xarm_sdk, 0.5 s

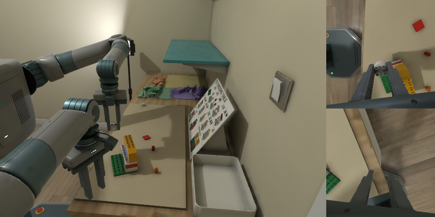R 461 -201 897, 0 0 -100, -56 -83 0, 36. L 449 121 920, 0 0 -100, 99 14 0, 30. Base. Camera 658 -642 1384, 1 90 -44, 100 0 2
right.set_servo_cartesian([461.4, -201.3, 897.5, -180.0, 0.1, -33.8])
right.set_gripper_position(237)
left.set_servo_cartesian([449.3, 121.3, 920.0, -179.9, 0.1, 98.1])
left.set_gripper_position(202)
base.move(0.0, 0.0, 0.0)

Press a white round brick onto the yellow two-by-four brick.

right.set_servo_cartesian([461.7, -201.8, 897.0, -180.0, 0.1, -33.8])
left.set_servo_cartesian([524.5, 47.8, 929.0, -179.7, -0.3, 108.4])
left.set_gripper_position(0)
